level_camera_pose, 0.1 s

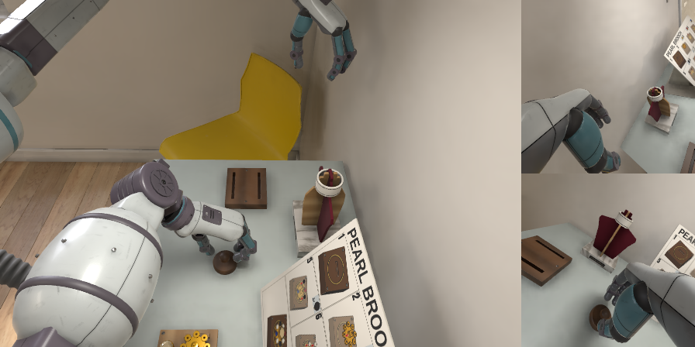R -66 653 378, 0 100 0, 100 0 2, 39, tips 22 28 153, 30 88 154, 6 88 154. L 135 386 696, 0 100 0, -88 0 47, 62, tips 21 -16 153, 30 -99 155, 6 -100 155. Camera 710, 2 73 68, 100 -2 0
R484663344500600500600500502039t500500500i500500500m500500500 L534597424500600500412500547062t500500500i500500500m500500500

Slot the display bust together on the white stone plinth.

R484665344500600500600500502041t500499500 L534596424500600500412500547063t500501500
